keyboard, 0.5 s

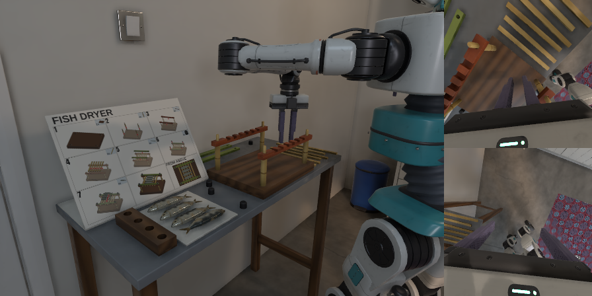R 733 149 1107, 0 100 0, 82 0 -57, 128. L 235 303 1033, -1 100 0, 100 1 6, 25. Base. Camera 412, 0 31 95, 100 0 0

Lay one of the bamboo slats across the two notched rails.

L> d16 f27 w39 q21
